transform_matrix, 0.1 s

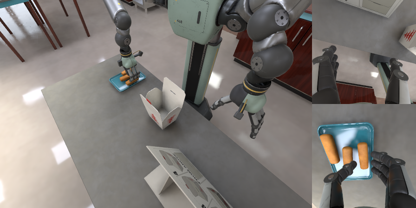R 476 -145 901, 0 0 -100, 15 99 0, 35, tips 0 -27 145, 23 25 146, 0 25 146, -23 25 146. L 517 449 1069, 0 0 -100, 0 -100 0, 126, tips 0 76 145, 23 -74 147, 0 -74 147, -23 -74 147. Base. Camera 902 453 1531, -45 -43 -79, -65 76 -4
right matrix: -0.989 0.150 0.000 0.476 0.150 0.989 -0.001 -0.145 0.000 -0.001 -1.000 0.901; gripper: 0.035; thumb: 0.000 -0.027 0.145; index: 0.023 0.025 0.146; middle: 0.000 0.025 0.146; ring: -0.023 0.025 0.146
left matrix: 1.000 0.000 -0.002 0.517 0.000 -1.000 -0.002 0.449 -0.002 0.002 -1.000 1.069; gripper: 0.126; thumb: 0.000 0.076 0.145; index: 0.023 -0.074 0.147; middle: 0.000 -0.074 0.147; ring: -0.023 -0.074 0.147
base: 0.000 0.000 0.000

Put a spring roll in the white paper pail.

right matrix: -0.989 0.149 0.000 0.474 0.149 0.989 -0.001 -0.143 0.000 -0.001 -1.000 0.896; gripper: 0.034; thumb: 0.000 -0.026 0.145
left matrix: 1.000 0.000 -0.001 0.517 0.000 -1.000 -0.001 0.449 -0.001 0.001 -1.000 1.069
